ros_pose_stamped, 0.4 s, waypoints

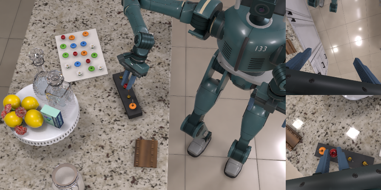R 456 -341 132, 49 -9 -87, -18 -98 0, 19. L 434 207 353, 0 0 -100, 0 100 0, 110. Base. Camera 1266 259 1526, -48 -31 -83, -55 84 0
right_pose: {position: {x: 0.4561, y: -0.3411, z: 0.1324}, orientation: {x: 0.963, y: -0.087, z: 0.255, w: 0.024}}
right_gripper: {position: 0.0191}
left_pose: {position: {x: 0.4341, y: 0.2065, z: 0.3534}, orientation: {x: 0.000, y: 1.000, z: 0.000, w: 0.000}}
left_gripper: {position: 0.1100}
base: {forward: 0.0000, left: 0.0000, turn_left: 0.000}

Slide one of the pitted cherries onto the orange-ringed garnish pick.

right_pose: {position: {x: 0.4777, y: -0.2936, z: 0.1244}, orientation: {x: 0.957, y: -0.135, z: 0.254, w: 0.035}}
right_gripper: {position: 0.0112}
left_pose: {position: {x: 0.4338, y: 0.2065, z: 0.3534}, orientation: {x: 0.000, y: 1.000, z: 0.000, w: 0.000}}
base: {forward: -0.0002, left: 0.0002, turn_left: 0.000}
